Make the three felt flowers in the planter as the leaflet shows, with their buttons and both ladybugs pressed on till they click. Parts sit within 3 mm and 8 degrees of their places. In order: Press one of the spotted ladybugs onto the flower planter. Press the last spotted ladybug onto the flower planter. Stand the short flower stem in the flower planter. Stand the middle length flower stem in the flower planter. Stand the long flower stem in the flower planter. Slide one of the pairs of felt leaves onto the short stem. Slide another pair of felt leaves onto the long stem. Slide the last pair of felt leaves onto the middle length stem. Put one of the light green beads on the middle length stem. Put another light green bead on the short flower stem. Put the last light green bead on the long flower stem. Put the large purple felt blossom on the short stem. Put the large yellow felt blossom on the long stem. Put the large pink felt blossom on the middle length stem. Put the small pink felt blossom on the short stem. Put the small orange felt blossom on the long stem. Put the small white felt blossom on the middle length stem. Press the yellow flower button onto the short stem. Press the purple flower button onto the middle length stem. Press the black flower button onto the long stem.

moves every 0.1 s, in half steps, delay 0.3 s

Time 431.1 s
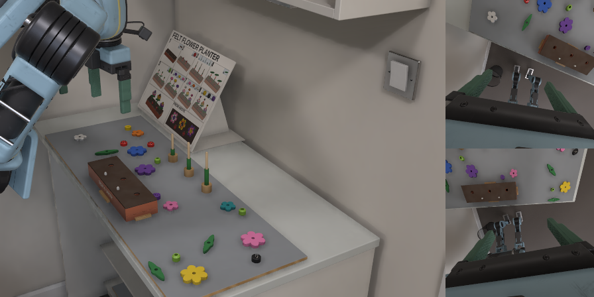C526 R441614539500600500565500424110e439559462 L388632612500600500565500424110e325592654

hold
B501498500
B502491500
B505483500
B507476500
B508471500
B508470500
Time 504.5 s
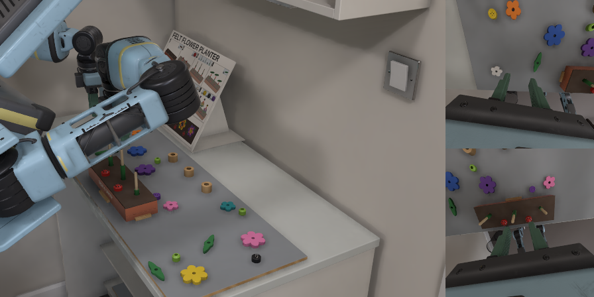C526 R438654575500600500557500418038e476595509 L405665648500600500535500406040e329615650

R523512439498536500500
R525514439500534500500
R522514440500534500500e515500437
R520514440500536500500
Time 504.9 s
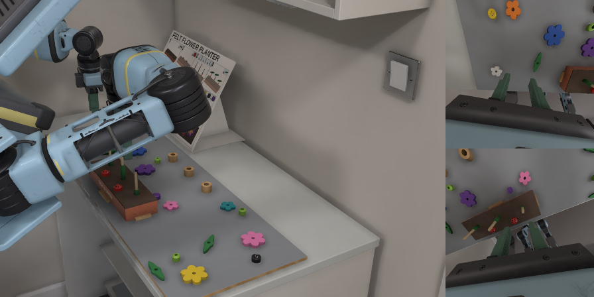C526 R443657561500600500532500405038e481594496 L406665648500600500535500406040e329614650

R520514440498536500500
R522514440498536500500
R524514441500534500500
R523514439500534500500e502508430
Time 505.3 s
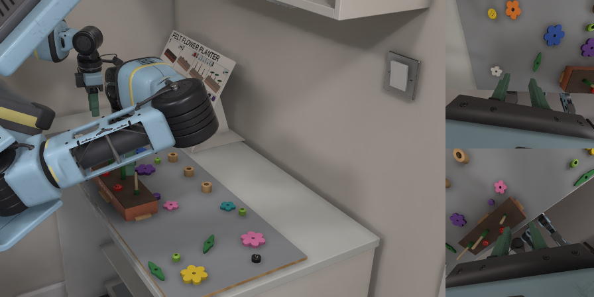C526 R448660548500600501506501400038e485595482 L406665648500600500535500406040e329614650

R523514439500536500500
R522512440500536500500
R522512440498534500500
R521514438498534500500
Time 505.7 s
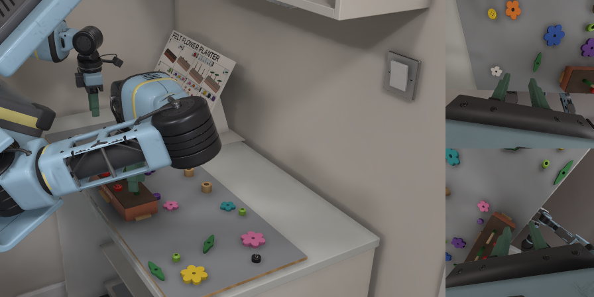C526 R453663535500600500479500402038e486597468 L406665648500600500535500406040e329615650

R520514440500536500500
R520512440500536500500e482522425
R521512436500536500500
R521514438500534500500
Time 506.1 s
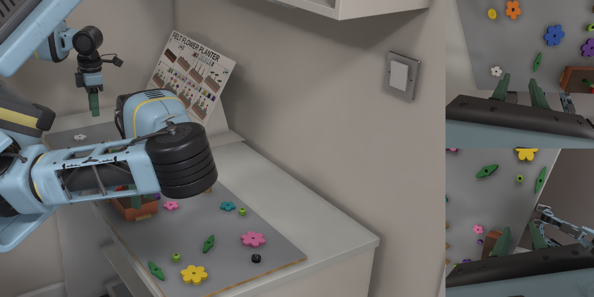C526 R458666522500600500454500411038e485602452 L406665648500600500535500406040e329615650

R523518439498534500500
R523530439498534500500
R522540444500532500500
R516548460500524500500
